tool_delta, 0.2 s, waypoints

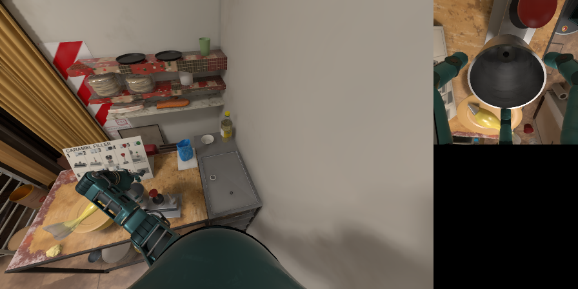R -410 678 296, 0 100 -1, -11 -1 -99, 116, tips 0 -67 153, 58 33 152, -57 33 153. Base. Head 0 48. Camera 1733, 0 74 67, 100 0 0

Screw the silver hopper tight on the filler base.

R501500500501500460489t500509499i493496500m506497499 B500500500
